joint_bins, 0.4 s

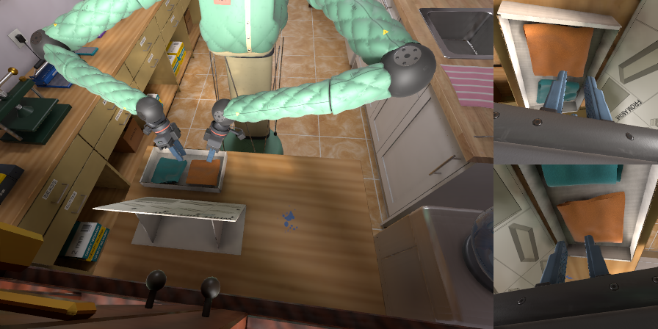R joints 59 61 -85 128 54 -56 -23, 609 -187 130, 29 35 -89, -95 -1 -31, 25. L joints 87 29 -116 122 47 -53 17, 604 -65 132, 29 -35 -89, 95 0 31, 25. Torso joints 828. Base. Camera 1078 174 868, -52 -11 -85, -12 99 -5

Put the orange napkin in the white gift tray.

125 124 131 106 113 148 115 19 124 128 127 107 107 136 121 20 128 128 128 128
